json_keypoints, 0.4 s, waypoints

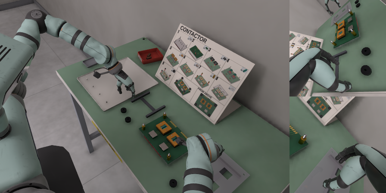R 611 -254 936, 0 0 -100, 99 11 0, 54, tips 13 6 105, 17 73 105, 3 73 105. L 513 181 943, 0 0 -100, -58 81 0, 33, tips 13 -8 105, 13 -71 106, 5 -37 62. Base. Camera 211 -488 1647, 36 61 -70, 86 -51 0
{"right": {"points": [610.5, -253.8, 1055.5, 573.7, -258.2, 935.5, 647.6, -250.2, 935.5], "thumb": [12.6, 5.7, 104.7], "index": [17.5, 72.5, 105.5], "middle": [3.5, 72.6, 105.0]}, "left": {"points": [513.3, 181.7, 1062.7, 497.6, 203.0, 942.7, 528.2, 160.0, 942.7], "thumb": [12.8, -8.4, 104.8], "index": [12.7, -70.6, 105.6], "middle": [5.1, -37.0, 62.4]}, "base": [0.0, 0.0, 0.000]}

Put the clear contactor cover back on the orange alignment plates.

{"right": {"points": [623.6, -306.6, 1031.5, 586.9, -311.2, 911.4, 660.9, -303.3, 911.5], "thumb": [12.7, 5.8, 104.7], "index": [17.4, 72.5, 105.5], "middle": [3.5, 73.2, 105.0]}, "left": {"points": [513.4, 181.3, 1062.7, 497.6, 202.6, 942.8, 528.3, 159.6, 942.7], "thumb": [13.0, -8.8, 104.9], "index": [12.8, -70.2, 105.7], "middle": [5.1, -37.0, 61.9]}, "base": [0.1, -0.1, 0.000]}
